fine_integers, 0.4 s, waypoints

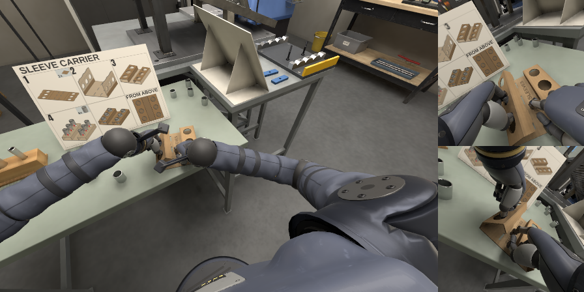R 477 -100 7, 5 6 -100, 100 -3 5, 0, tips 33 78 95, 29 108 121, 6 40 64, -10 37 59, -22 37 54. L 552 -42 36, -5 -25 -97, -98 20 0, 0, tips 16 -39 123, 18 -54 124, 6 -45 63, -10 -43 56, -22 -42 51. Base. Camera 115 -36 534, 56 -31 -77, -48 -88 0
47691,-10032,719,-22448,-21794,-1278,0,3268,7792,9489,2949,10847,12104,581,4000,6429,-987,3732,5910,-2196,3719,5418,55186,-4220,3586,18608,-22672,2401,0,1585,-3894,12282,1782,-5372,12371,641,-4483,6317,-1006,-4324,5574,-2186,-4187,5056,0,0,0

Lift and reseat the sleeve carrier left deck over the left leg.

47457,-10027,-613,-22200,-21660,-875,0,3267,7788,9485,2957,10658,12175,585,4064,6586,-976,3765,5841,-2179,3721,5407,55282,-4262,3442,18618,-22836,2263,1031,1565,-2506,12329,1734,-6773,12415,641,-4383,6617,-1006,-4174,5874,-2186,-4037,5306,4,0,-6
